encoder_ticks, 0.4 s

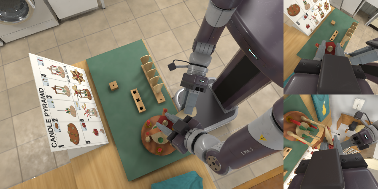R joints -37 29 47 101 -15 -60 -112, 418 139 275, 56 69 -46, -4 57 82, 21. L joints 17 38 24 94 -104 -52 31, 509 153 297, 30 -70 -64, -92 -40 0, 34. Torso joints 901. Camera 610 260 932, -10 -33 -94, -92 39 -4
1631,2380,2588,3192,1880,1362,771,21,2247,2478,2321,3117,865,1458,2402,34,901

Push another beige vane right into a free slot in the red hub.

1641,2314,2633,3282,1942,1274,898,21,2224,2390,2397,3199,1109,1539,2318,34,901
